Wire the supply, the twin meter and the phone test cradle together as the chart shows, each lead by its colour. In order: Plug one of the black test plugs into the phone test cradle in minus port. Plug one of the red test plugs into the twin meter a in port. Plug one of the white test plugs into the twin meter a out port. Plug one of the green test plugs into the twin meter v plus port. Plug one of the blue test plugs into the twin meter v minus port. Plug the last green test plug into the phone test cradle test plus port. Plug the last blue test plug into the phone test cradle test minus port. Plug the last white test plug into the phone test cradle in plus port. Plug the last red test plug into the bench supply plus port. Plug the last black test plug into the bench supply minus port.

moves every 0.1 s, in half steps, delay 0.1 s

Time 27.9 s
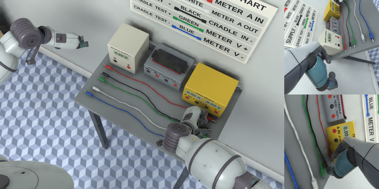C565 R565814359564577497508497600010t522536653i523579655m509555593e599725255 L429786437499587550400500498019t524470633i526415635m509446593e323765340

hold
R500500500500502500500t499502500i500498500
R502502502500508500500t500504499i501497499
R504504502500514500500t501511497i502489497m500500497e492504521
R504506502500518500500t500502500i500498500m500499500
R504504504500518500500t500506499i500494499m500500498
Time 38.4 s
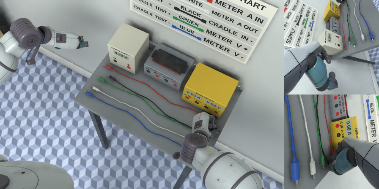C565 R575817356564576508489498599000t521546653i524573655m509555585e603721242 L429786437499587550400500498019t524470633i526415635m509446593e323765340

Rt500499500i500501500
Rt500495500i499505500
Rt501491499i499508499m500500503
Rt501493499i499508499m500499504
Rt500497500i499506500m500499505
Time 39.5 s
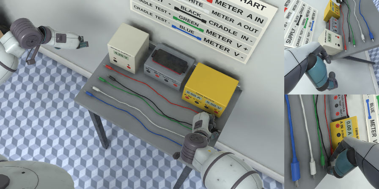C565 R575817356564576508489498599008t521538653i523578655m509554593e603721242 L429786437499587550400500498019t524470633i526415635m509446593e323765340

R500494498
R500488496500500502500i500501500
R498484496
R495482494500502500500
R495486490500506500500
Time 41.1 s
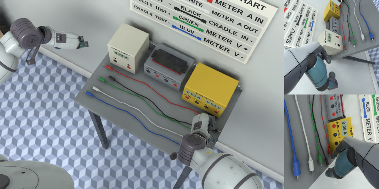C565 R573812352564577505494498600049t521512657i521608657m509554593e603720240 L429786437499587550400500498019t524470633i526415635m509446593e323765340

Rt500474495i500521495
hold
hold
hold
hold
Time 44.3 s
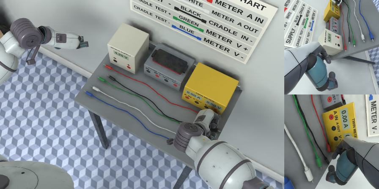C565 R577815355563577487520500598012t524535633i526580635m509554593e600725250 L429786437499587550400500498019t524470633i526415635m509446593e323765340

R505504506500506500500t500500499i500497499m500500497
R503504508t500501500i500501500m499500500
R500504504500502500500i500499499m500500499
Ri500502500m500500502
Rt500501500m500500501
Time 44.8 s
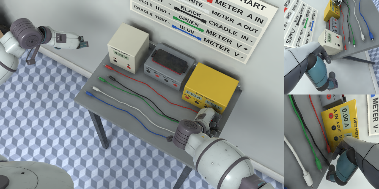C565 R578816356563577486523500597010t524536633i526579635m508554593e599726252 L429786437499587550400500498019t524470633i526415635m509446593e323765340

R500500502
Ri500502501
R500504502e501496508
R500506502i499503501
R502508502
R502506502
R502500502 L500502500
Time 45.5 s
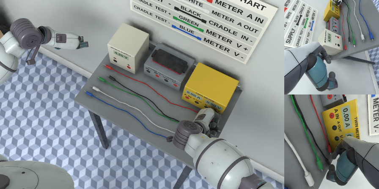C565 R578817356563577486523499597010t524537633i526580636m508554593e600725252 L429786437499587550400500498019t524470633i526415635m509446593e323765340

hold
Ri500501500
Ri500501500
hold
hold
R500500502498498500500t500499500i500500499
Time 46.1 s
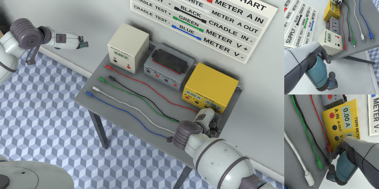C565 R578817356563577486522500597010t524537633i526580636m508554593e600725252 L429787437499587550400500498019t524470633i526415635m509446593e323765340

R500502500498492500500t500502500i500497499m500500499
R498504500498486500500t500502499m500500496
R496506498500484500500
R498506496500488500500t500501500m500500496
R500506496500494502500t500498501i500501501m500500503
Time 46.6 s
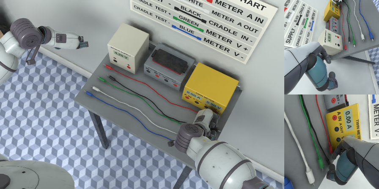C565 R577818356564576492512500599007t524538632i526577635m508554589e600725249 L429787437499587550400500498019t524470633i526415635m509446593e323765340

R500504500t500501500i500499500m500500503
R500506500t500500501i500501500
R500508500t500501500m500500502
R500508500
R500508500
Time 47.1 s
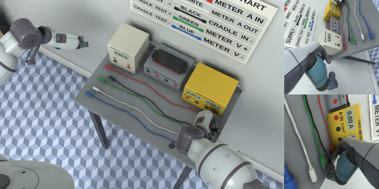C565 R577819356564577493511500599007t524538633i526578635m508554593e600725249 L429787437499587550400500498019t524470633i526415635m509446593e323765340

R500500500i500501501
hold
hold
hold
hold
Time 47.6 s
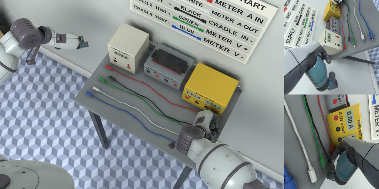C565 R577819356563577493511500599007t524538633i526578635m508554593e600725249 L429787437499587550400500498019t524470633i526415635m509446593e323765340

hold
hold
hold
hold
R500500496500496498500i500499500
R501500492502494498500
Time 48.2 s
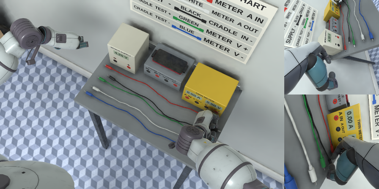C565 R577819356564577493511500599007t524539633i526579635m508554593e601725248 L429787437499587550400500498019t524470633i526415635m509446593e323765340

R501500490502494500500
R499498492504494500500
R499500494
R500502496502496500500i500501500
hold
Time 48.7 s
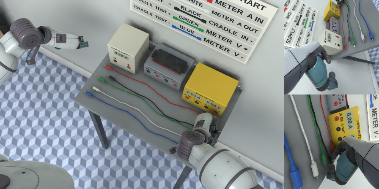C565 R577819354565576498506498600007t524538633i526578635m508554593e601725244 L429787437499587550400500498019t524470633i526415635m509446593e323765340

R500502500
R500504500
R500506500
R500506500
R500508500i500499500
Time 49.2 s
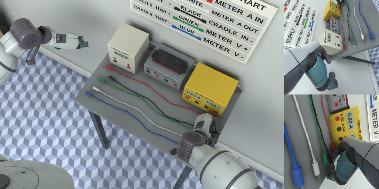C565 R577820354565576499505497600007t524539633i526579635m508554593e601725244 L429787437499587550400500498019t524470633i526415635m509446593e323765340

R500510500
R500510500
R500500498
hold
hold
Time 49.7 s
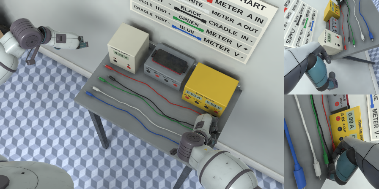C565 R577820354564577499505497600007t524539633i526578635m508554593e601726244 L429787437499587550400500498019t524470633i526415635m509446593e323765340

hold
hold
hold
R502502500502502500500
R502502500506506499500i500501500
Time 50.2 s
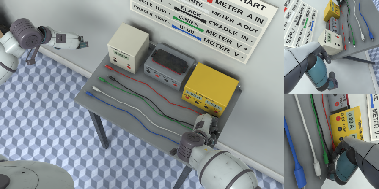C565 R577820354565576499505497600007t524539633i526578635m508554593e601726244 L429787437499587550400500498019t524470633i526415635m509446593e323765340

R500502500508508499500
R500504500508508499500
R500502500506506499500
R500502500t501499501
hold
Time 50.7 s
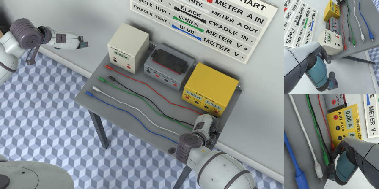C565 R577820354565576500511491599007t523539633i526579635m508554593e600728244 L429787437499587550400500498019t524470633i526415635m509446593e323765340

R500502500500502498500
Rt501503500i500497500
R500504500500500500500t501504500i501495500
hold
R502502498t501503500i501495500
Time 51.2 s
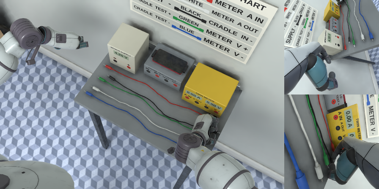C565 R577820354565576499511491599002t524542633i527575635m508554593e600728244 L429787437499587550400500498019t524470633i526415635m509446593e323765340

R502502498i500495500
Rt500502500i500495500
Rt500499500i500495500
Rt500500499i500499499m500500499
Rt501502498i501498498m500500496
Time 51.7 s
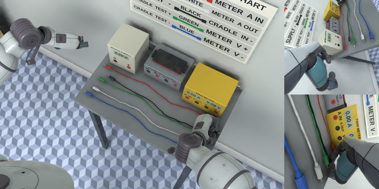C565 R577820354565576500512491599000t524542633i527570635m508554593e600728244 L429787437499587550400500498019t524470633i526415635m509446593e323765340

hold
Rt500504499m500500496
Ri500498500m500500496
Rm500500496
Rm500500496
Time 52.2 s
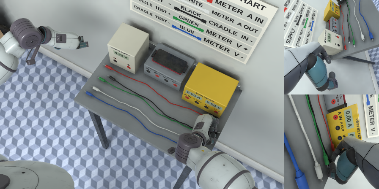C565 R577820354565576499511491599000t524544632i527570635m508554586e600728244 L429787437499587550400500498019t524470633i526415635m509446593e323765340

R500500500t501503499m500500496
R500496500i500497499
R502490500m500501498
R502484500t501502500i500498500
R500482500m500500501
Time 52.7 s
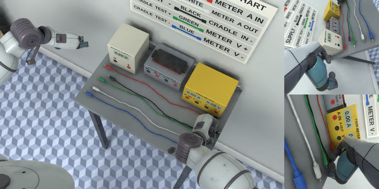C565 R577818354565576499511491599000t524544633i527570635m509555582e601728244 L429787437499587550400500498019t524470633i526415635m509446593e323765340

R498482500m500500502
R500480502t500503499m500500503
R500486502t500502499i501498499
hold
R500500500t500500501i500499501m500500509 L500500500
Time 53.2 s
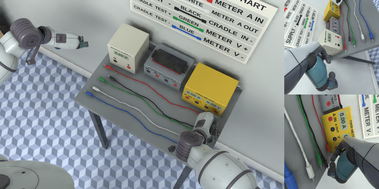C565 R577815354565576499512491599000t525546632i528568635m509555585e601726243 L429787437499587550400500498019t524470633i526415635m509446593e323765340

Rt500504501i500497501
Rm500500506
Rt500504500
Rt500501499i500497499m500500499
Rt500502498i500496498m500500497
R496498498500504496500t500500499i500499499m500500498
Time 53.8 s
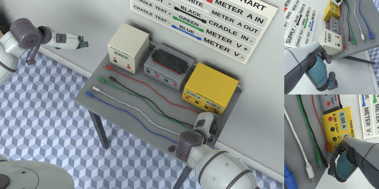C565 R577814354565576499512491599000t524549633i528565636m509554591e601726243 L429787437499587550400500498019t524470633i526415635m509446593e323765340

R489496495497508490500t500501500i500500499m500500501
R483492494493510487500t500497500i500505500
R481490492492512483500t500500501i500503500m500500502
R483490492492512483500t500497500i499505500
R485494491492510485500t500494500i499506500
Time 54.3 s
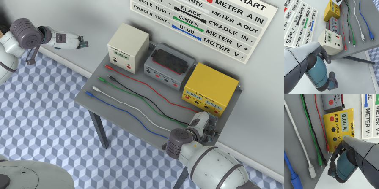C565 R574812351573568490519494598000t524547634i527570636m509554593e599730251 L429787437499587550400500498019t524470633i526415635m509446593e323765340

R490496497495506490500t500491500i499509500
R496498498t500489501i499510500
R500498500500502498500t500490502i499509500
R500500500t500494500
Rt500498499
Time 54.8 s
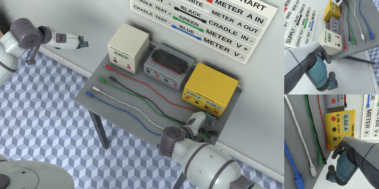C565 R573811351575564486522495597015t524533635i526583635m509554593e597731254 L429786437499587550400500498019t524470633i526415635m509446593e323765340

hold
Rt500498503i499503505
Rt501488513i497515515
Rt501471519i496532518
Rt500465515i498536510
Rt498468505i500527501
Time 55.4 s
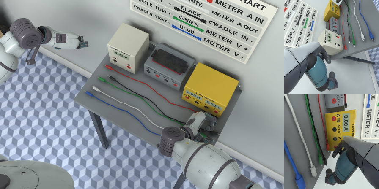C565 R573811351576564486522495597051t525511651i522611654m509554593e597731254 L429787437499587550400500498019t524470633i526415635m509446593e323765340

Rt496482498i500512498
Ri500504499
Rt499497499
hold
Rt500505501i500493502
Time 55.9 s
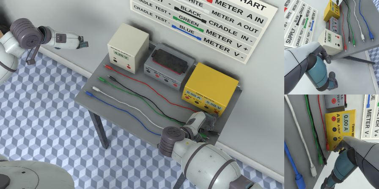C565 R573811351576564486522495597086t522486652i522630653m509554593e597731254 L429787437499587550400500498019t524470633i526415635m509446593e323765340

Rt500510502i500489502
Ri500490501
R498500500502502498500t500508500i500492500
R498500500502502496500t500509500
R498502500t500510500i500494500
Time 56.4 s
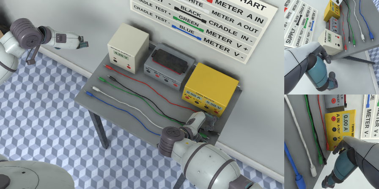C565 R572811351576563486523494597064t522500653i522615655m509554593e597732255 L429787437499587550400500498019t524470633i526415635m509446593e323765340

R498502500500502496500t500510500i500492500
Rt500510500i500490500
R498500500502502496500t500510500i500490500
R500500500502502496500t500509500i500489500
R498502500500502496500t500509500i500489500
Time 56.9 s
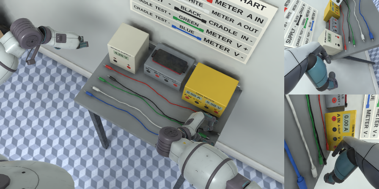C565 R572812351578561485524492597041t522515654i522600655m509554593e596733256 L429787437499587550400500498019t524470633i526415635m509446593e323765340

R498500502500502496500t500509500i500489500e497500514
R498500502502502496500t500509500i501490500
R500502502502504496500t500509500i501490500
R502504500500504498500t500510499i501489500
R502506504500504498500t500511499i501490500
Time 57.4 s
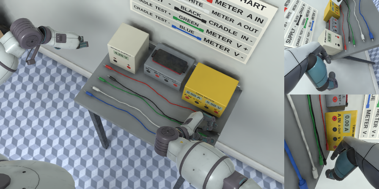C565 R572812351579559484526491596019t522530653i523583655m509554593e595734259 L429787437499587550400500498019t524470633i526415635m509446593e323765340

R505506506500504498500t500510500i500496500
R505506508500504500500t500498500
R505504508500504500500t500501499i501495499m500500498
R505506508500504500500t499501500i500498500m499500500
R505506508t500504500m500500501
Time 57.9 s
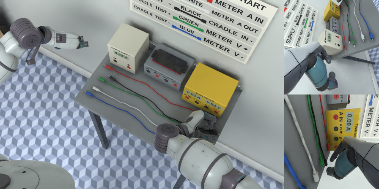C565 R573813353579558480530491595008t522536653i524576654m508554592e594736261 L429787437499587550400500498019t524470633i526415635m509446593e323765340

R505504508500502498500m500500501
R505504508500502498500i500498500
R503504506500502500500t500499500i500501500
Rt500499500i500499500
Rt500503499i500497499m500500498
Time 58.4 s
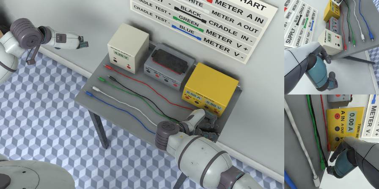C565 R574814354579558479532491594007t521538653i524576655m508554593e593737262 L429787437499587550400500498019t524470633i526415635m509446593e323765340

Rt501506499i501494499m500499496
hold
R500502500t499497501i499504501m500500499
R502504498498498500500t499497501m500500503
R502506498
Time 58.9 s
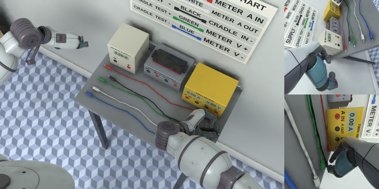C565 R574815354579557479531492595004t521540653i524575655m508554591e593737262 L429787437499587550400500498019t524470633i526415635m509446593e323765340

R502504500498498500500m500500502
R500506500
R500506500498498500500
R500506502
R502502504
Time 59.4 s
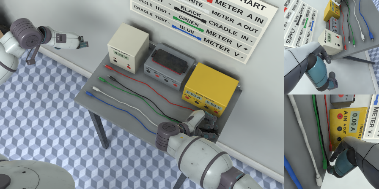C565 R575816354579557479530493595005t521540653i524576655m508554592e593737262 L429787437499587550400500498019t524470633i526415635m509446593e323765340

R502502504500498500500
R502504504e500494504
R502504504
R502502504
R502506500
